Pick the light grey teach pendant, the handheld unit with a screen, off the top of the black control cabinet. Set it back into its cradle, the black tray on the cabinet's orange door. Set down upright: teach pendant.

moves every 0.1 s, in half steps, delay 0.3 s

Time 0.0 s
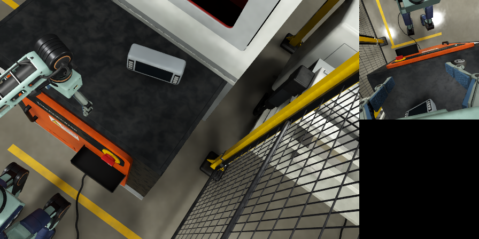C567 R464745356498600502418497557138e405710301

hold
R500496500
R500488500e500488500
R500476500e500474500
R500464500e500464500
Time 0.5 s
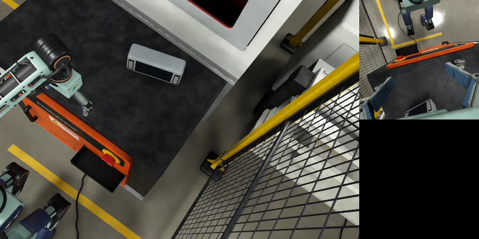C567 R464745356498600502418497557138e405710301

R500456500e501462502
R500450500e504462503
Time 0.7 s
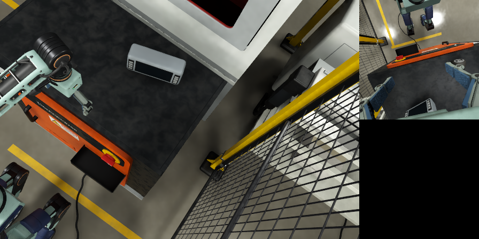C567 R464743356498600502418497557138e405709301

R500454500e503460501
R500460500e500458500
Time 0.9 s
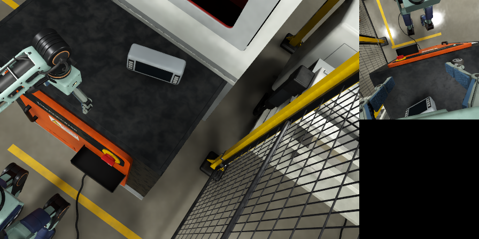C567 R464738356498600502418497557138e405705301

R500462500e498458501
R500460500e500460500
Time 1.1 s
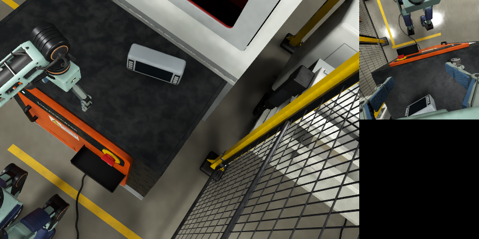C567 R464733356498600502418497557138e405701301

R500458500e500460500
R500458500e500460500
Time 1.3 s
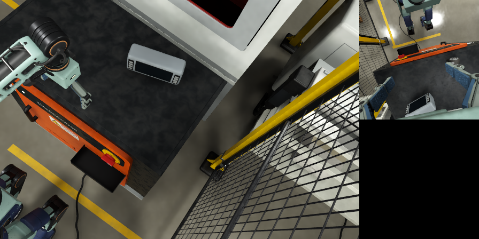C567 R464728356498600502418497557138e405696301

R500460500e500460500
R500464500e499460498
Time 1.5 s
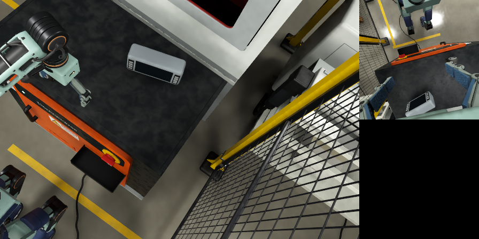C567 R464724356498600502418497557138e405692301

R500462500e500460500
R500458500e500460500
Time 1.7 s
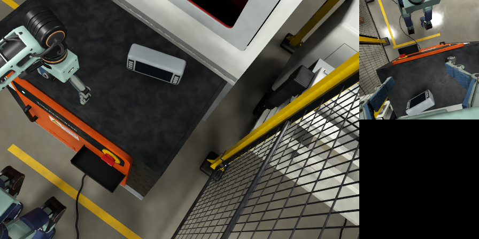C567 R464719356498600502418497557138e405688302

R500460500e500460500
R500462500e500460500
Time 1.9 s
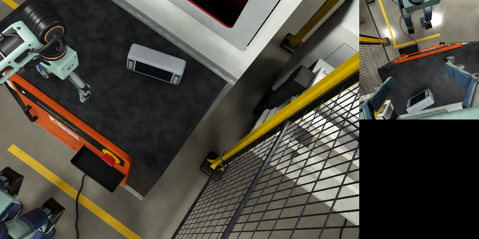C567 R464715356498600502418497557138e405683301

R500464500e499460498
R500468500e496458497
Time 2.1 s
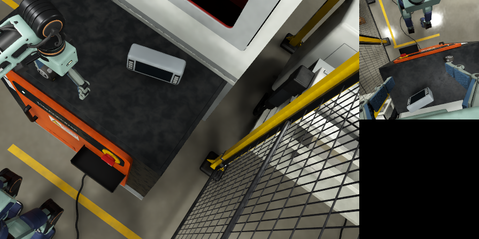C567 R464711356498600502418497557138e405679302

R500478500e496462496
R500490500
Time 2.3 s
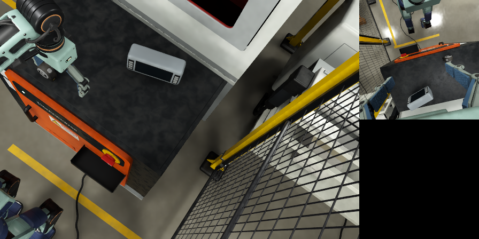C567 R464706356498600502418497557138e405674301

hold
hold
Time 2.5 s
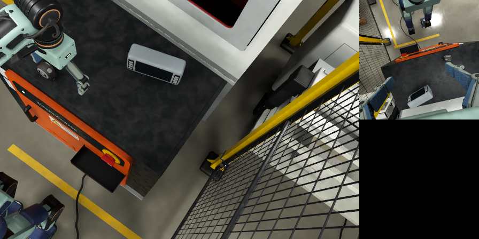C567 R464703356498600502418497557138e405670301

hold
hold
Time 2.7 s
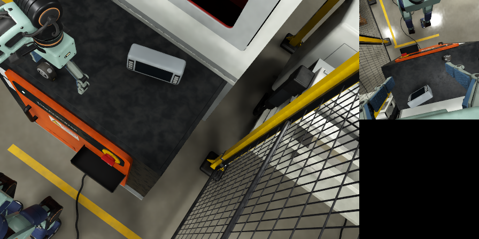C567 R464703356498600502418497557138e405667301

R509510509498492496500
R520520522498484492495
R532534538496472488500
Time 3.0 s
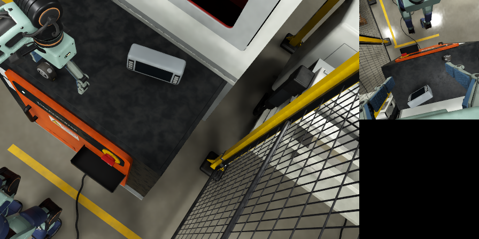C567 R464702356498600502418497557138e405668301

R541542547494462483495
R548550557492456479500
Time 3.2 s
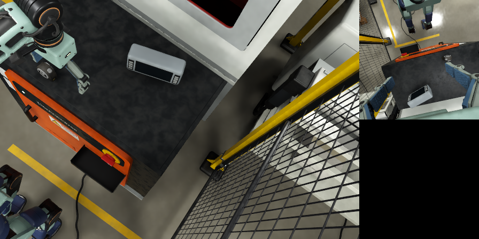C567 R464703356499600501417499555138e405668301

R551554562491454478500
R553556563488452477497
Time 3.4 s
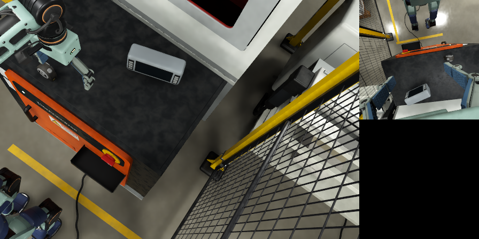C567 R468707360503600500412503547133e406668303

R554554560487452478495
R553554563485454478500
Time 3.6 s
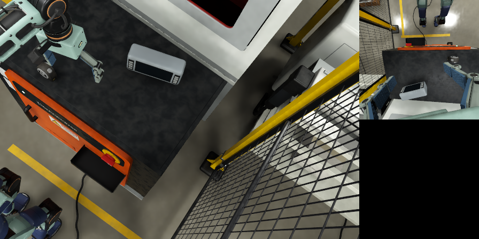C567 R473712366511599498406511531131e408669306

R553556563482454478500
R553556563480454478500
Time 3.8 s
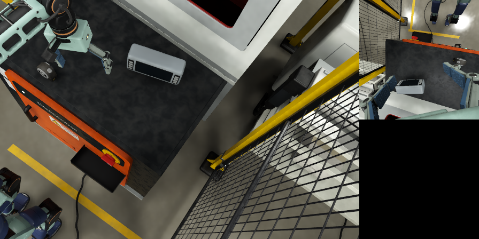C567 R479719373519598496403519513128e410671310

R553554561479456479495
R553556561477456480500
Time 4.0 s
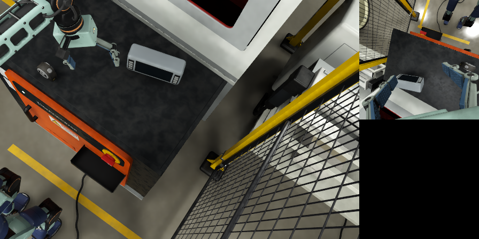C567 R485725380527596494404527495126e412673315

R553558563474456479500
R554556565472458480500
